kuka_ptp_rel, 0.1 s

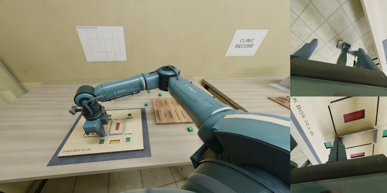R joints 93 21 -96 98 -88 85 16, 435 -39 33, 0 0 -100, 87 -49 0, 1. L joints 75 80 -58 118 -84 107 -124, 360 369 127, 0 0 -100, 30 -95 0, 110. Torso joints 330. Base. Head -34 35. Camera 102 -50 426, 68 -46 -57, -56 -83 0

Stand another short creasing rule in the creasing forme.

R: GRIP(15.0)
